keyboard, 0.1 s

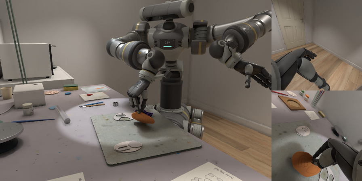R 13 251 710, 7 100 5, -83 9 -55, 0, tips 12 30 104, 14 43 105, 5 37 56, -8 35 50, -18 34 45. L 430 149 674, 6 72 -69, -100 1 -8, 81, tips 13 10 103, 18 -89 104, 3 -90 105, -11 -90 102, -24 -88 86. Camera 325, 0 24 97, 100 0 0

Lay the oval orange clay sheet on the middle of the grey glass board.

R> a6 f4 s3 i1 l2
